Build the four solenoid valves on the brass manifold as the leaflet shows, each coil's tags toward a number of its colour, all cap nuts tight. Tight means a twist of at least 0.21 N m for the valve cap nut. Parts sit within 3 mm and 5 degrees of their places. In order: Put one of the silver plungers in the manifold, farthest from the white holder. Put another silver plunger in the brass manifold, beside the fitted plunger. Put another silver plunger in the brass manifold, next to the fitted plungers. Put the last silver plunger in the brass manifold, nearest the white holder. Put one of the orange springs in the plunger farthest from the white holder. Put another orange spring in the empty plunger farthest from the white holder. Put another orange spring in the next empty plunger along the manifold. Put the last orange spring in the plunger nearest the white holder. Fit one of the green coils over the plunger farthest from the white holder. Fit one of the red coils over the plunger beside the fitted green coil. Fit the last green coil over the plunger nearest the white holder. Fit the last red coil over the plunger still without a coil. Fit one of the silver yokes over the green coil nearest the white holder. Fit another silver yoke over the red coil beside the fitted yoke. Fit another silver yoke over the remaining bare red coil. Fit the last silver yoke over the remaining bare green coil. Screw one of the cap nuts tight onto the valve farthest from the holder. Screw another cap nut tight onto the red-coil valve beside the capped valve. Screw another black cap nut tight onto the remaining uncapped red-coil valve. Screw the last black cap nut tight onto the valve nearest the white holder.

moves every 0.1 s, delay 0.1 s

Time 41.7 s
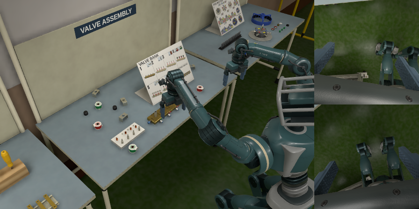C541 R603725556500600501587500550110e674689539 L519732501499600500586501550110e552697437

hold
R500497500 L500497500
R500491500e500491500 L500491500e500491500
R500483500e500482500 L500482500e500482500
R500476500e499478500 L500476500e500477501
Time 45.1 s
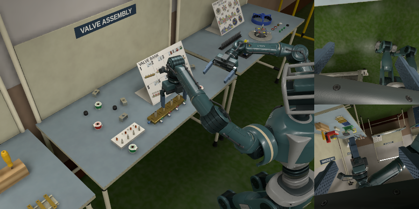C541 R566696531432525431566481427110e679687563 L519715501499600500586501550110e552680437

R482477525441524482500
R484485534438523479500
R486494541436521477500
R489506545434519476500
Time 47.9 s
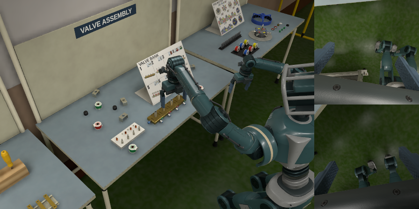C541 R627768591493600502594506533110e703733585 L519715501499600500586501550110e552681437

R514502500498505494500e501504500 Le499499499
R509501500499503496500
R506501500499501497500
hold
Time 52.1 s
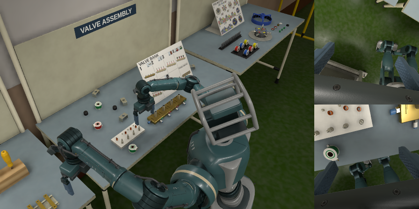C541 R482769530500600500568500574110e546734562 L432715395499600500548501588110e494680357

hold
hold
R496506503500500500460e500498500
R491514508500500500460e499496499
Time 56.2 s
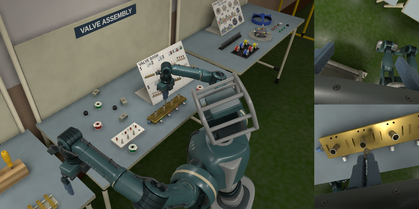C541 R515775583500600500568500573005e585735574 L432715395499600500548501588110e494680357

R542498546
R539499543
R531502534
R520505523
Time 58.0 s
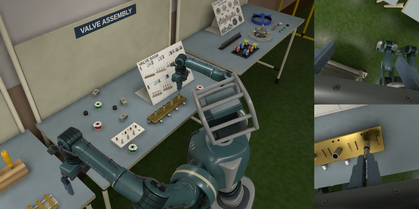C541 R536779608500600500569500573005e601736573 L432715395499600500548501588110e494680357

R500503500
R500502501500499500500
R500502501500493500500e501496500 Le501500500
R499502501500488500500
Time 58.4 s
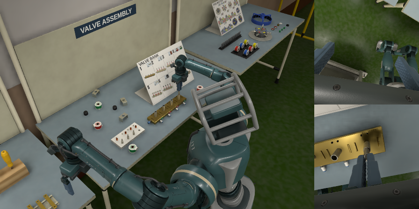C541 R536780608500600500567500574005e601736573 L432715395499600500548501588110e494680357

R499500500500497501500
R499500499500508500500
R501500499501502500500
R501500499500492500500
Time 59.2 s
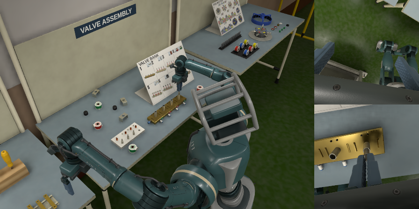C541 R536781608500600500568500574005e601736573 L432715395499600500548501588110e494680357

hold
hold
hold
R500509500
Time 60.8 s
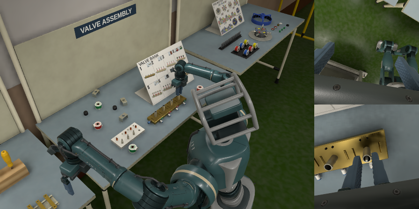C541 R535787608500600500569500572019e601737573 L432715395499600500548501588110e494680357

R470491466500500500503
R460496456
R457499451500499500500e471500503
R456501450e465498502
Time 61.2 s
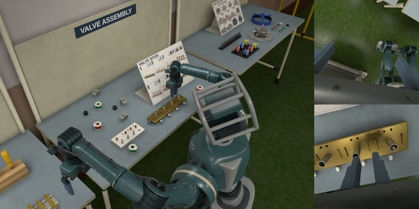C541 R524784596500600500569500572022e595737574 L432715395499600500548501588110e494680357

R456500450
R455500450
R456501450
R456501450500499500500
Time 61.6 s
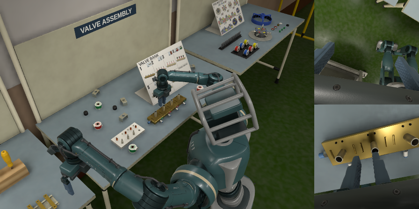C541 R502784571500600501568500573022e574738573 L432715395499600500548501588110e494680357

R456500450e450499487
R455500450e450497483
R455500450
R456501451499499500500
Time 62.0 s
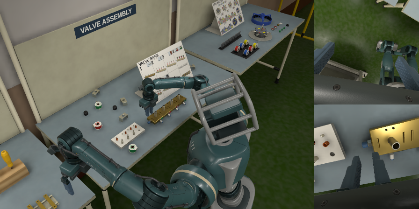C541 R485784552500600501568499573022e558738568 L432715395499600500548501588110e494680357

R458502453
R467505463
R478507475
R489507488
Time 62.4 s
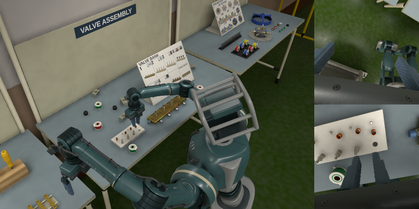C541 R467785533501600500567500574022e538738556 L432715395499600500548501588110e494680357

R497505497
hold
hold
R500500500
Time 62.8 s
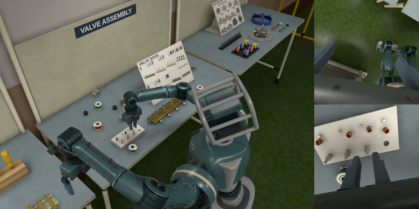C541 R465788530500600500567500574022e535739554 L432715395499600500548501588110e494680357

hold
R500502500
R500509500
R500516500e502504501
R500515500
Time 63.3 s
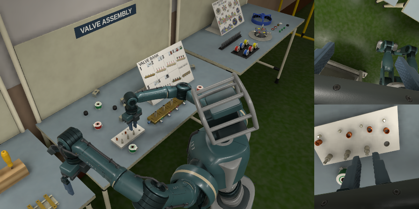C541 R465790530500600500567500574022e535741554 L432715395499600500548501588110e494680357

R500509500500500500492
R500505500
R500503500
hold
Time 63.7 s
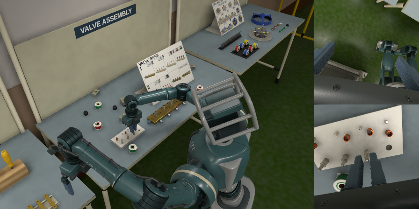C541 R465794530500600500567500574014e535742554 L432715395499600500548501588110e494680357

hold
R500500500500500500486
hold
hold
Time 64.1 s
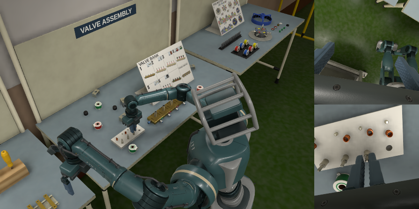C541 R465794530500600500567500574006e535742554 L432715395499600500548501588110e494680357

hold
hold
hold
R500489500
R502477502
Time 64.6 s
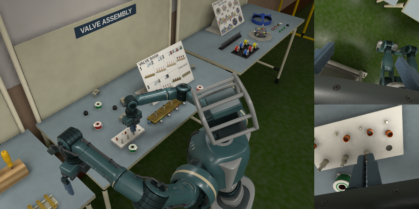C541 R465793530500600500567500574005e535741554 L432715395499600500548501588110e494680357

R510468511
R521467524
R533475537500500500500
R541486546e543494529
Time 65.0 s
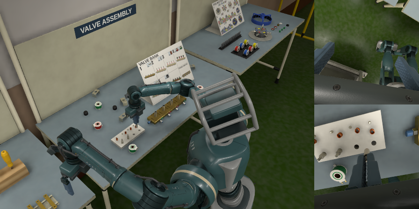C541 R471781537499600500567500574005e540737558 L432715395499600500548501588110e494680357

R544493549e548496527
R544495550e549497522
R544496550
R544496550
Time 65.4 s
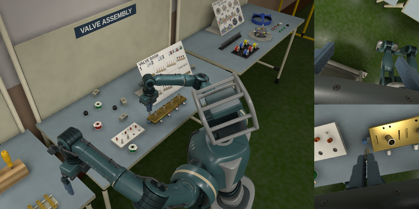C541 R490777558500600500567500574005e561735569 L432715395499600500548501588110e494680357

R545495550
R544495549
R543496549
R541497547500500500500
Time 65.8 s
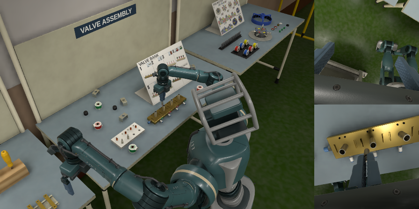C541 R512775582500600500567500574005e585735574 L432715395499600500548501588110e494680357

R533501538
R523505525
R511506513
R503504504
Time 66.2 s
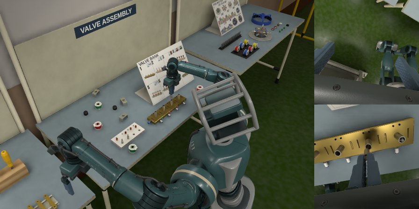C541 R523777594500600500567500574005e594736574 L432715395499600500548501588110e494680357

hold
hold
hold
R499504499e501497500 Le500501500
R499508498
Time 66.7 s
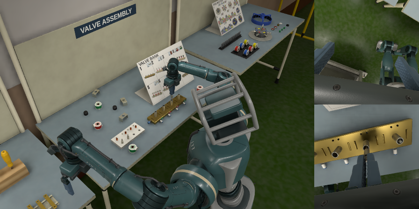C541 R523777594500600500567500574005e594735574 L432715395499600500548501588110e494680357

R500507499
R500506500
R500504500
R499502500500499500500
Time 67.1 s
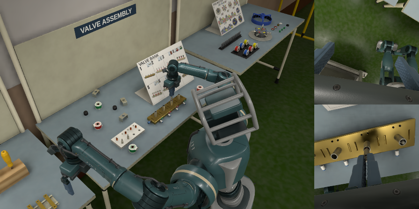C541 R523780594500600500567500574005e594736574 L432715395499600500548501588110e494680357

R499501501500492500500
R499501501500488500500
R499501500500498500500
R500501499500508500500
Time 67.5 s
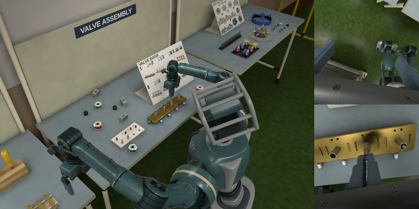C541 R522781594500600500559500580005e594736574 L432715395499600500548501588110e494680357

R501501499500501500500
R501501500500492500500
R501502501500498500500
R501502501500510500500
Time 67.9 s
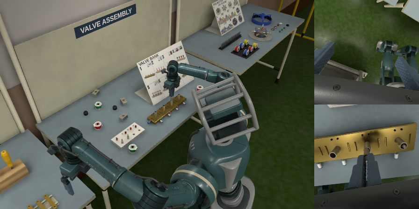C541 R523781594500600500559500581005e594736574 L432715395499600500548501588110e494680357

R500503501500510500500
hold
R499503500
hold
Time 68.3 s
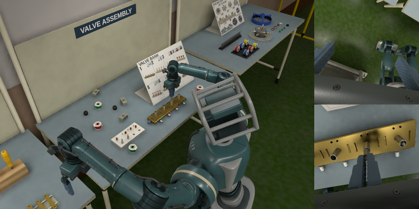C541 R523781594500600500567500574005e594736574 L432715395499600500548501588110e494680357

hold
R500501500
R500500500500499500500
R500500500500493500500
R501501499500488500500
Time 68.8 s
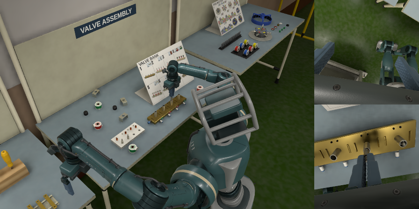C541 R523781594500600500564500577005e594736574 L432715395499600500548501588110e494680357

R501501500500497500500
R500502501500508500500
R499502502500502500500
R498500501500492500500
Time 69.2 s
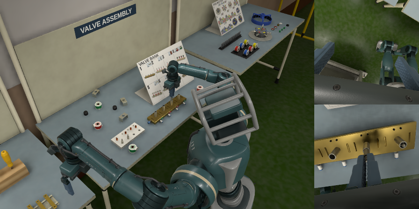C541 R523781595500600500563500578005e594737574 L432715395499600500548501588110e494680357

R499499499500498500500
R499500498500510500500
R500501499500510500500
R500502500
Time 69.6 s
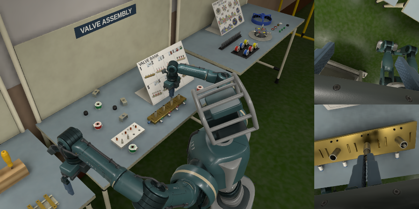C541 R522781594500600500566500575005e594737574 L432715395499600500548501588110e494680357

hold
hold
hold
R500509500
R500517500
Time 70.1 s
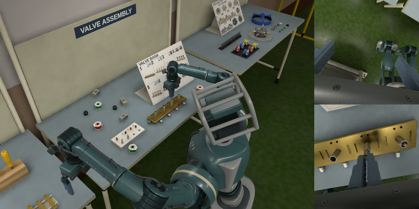C541 R522782594500600500567500574005e594737574 L432715395499600500548501588110e494680357

R499519500
R499515500
R499509499
R499504499500500500514
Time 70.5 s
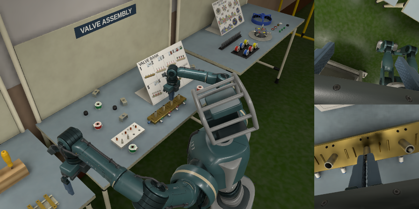C541 R522790594500600500567500574005e594739574 L432715395499600500548501588110e494680357

hold
hold
hold
R501500502
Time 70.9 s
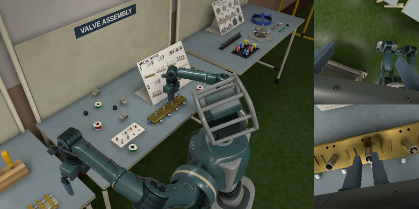C541 R522790594500600500567500574018e594739574 L432715395499600500548501588110e494680357

R501494502e502495500
R499487498
R486486483
R472491468500500500503
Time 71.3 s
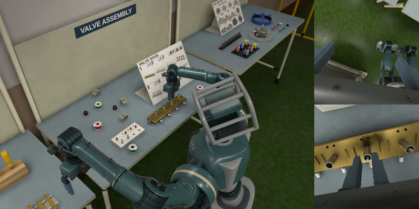C541 R522787594500600500567500574019e594738574 L432715395499600500548501588110e494680357

R463496459
R460499455
R459500453e462498497
R459500454
